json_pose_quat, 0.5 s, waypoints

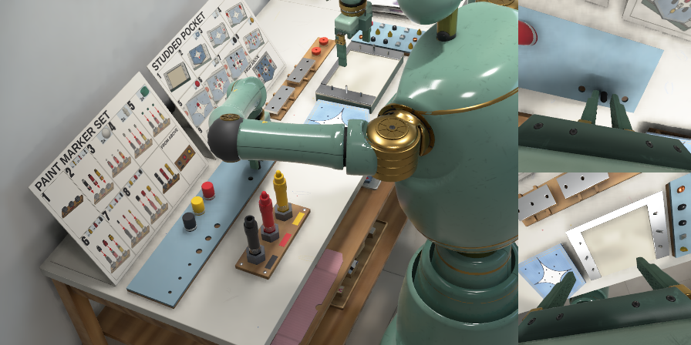R 466 -242 143, 0 0 -100, 0 -100 0, 110. L 522 141 36, 0 0 -100, 17 -99 0, 22. Base. Camera -441 1212 1379, 48 -54 -69, -81 -58 -11
{"right": {"position": [0.466, -0.242, 0.143], "rotation": [0.001, 1.000, 0.001, 0.000], "gripper": 0.110}, "left": {"position": [0.522, 0.141, 0.036], "rotation": [0.002, -0.996, -0.085, 0.002], "gripper": 0.022}, "base": [0.000, 0.000, 0.000]}

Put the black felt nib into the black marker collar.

{"left": {"position": [0.522, 0.142, 0.034], "rotation": [0.002, -0.996, -0.085, 0.000], "gripper": 0.000}}
